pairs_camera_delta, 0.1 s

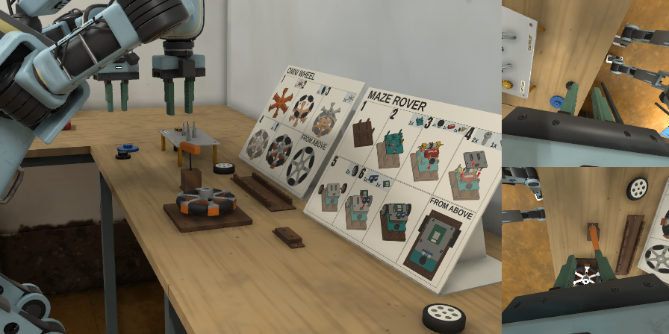R -162 -132 1389, -1 97 26, 81 -14 57, 36. L -355 -160 1626, -2 97 25, -87 11 -48, 26. Base. Camera 430, 2 -97 -26

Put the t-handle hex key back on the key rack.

R: position x=-2 y=-4 z=-2 rotation rx=-0.2 ry=+0.0 rz=+0.2 | L: position x=+0 y=+0 z=+0 | base forward=+0 left=+0 turn_left=+0.0
